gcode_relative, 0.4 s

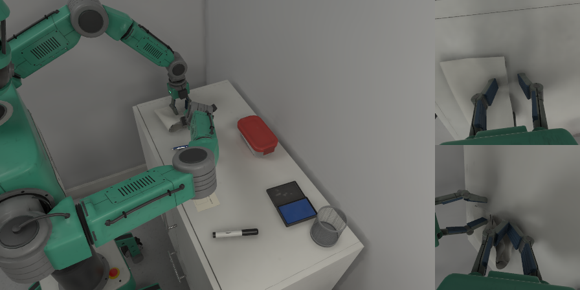R 592 130 834, 13 65 -75, -15 -73 -66, 0. L 608 214 833, 3 0 -100, 100 -3 3, 41. Base. Camera 161 -704 1709, 38 56 -73, 83 -56 1

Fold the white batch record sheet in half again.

T1 G91 G1 X-1.2 Y-8.6 Z7.6 A0.0 B0.0 C0.0 S0.3
T2 G91 G1 X0.0 Y0.0 Z0.0 A0.0 B0.0 C0.0 S39.8
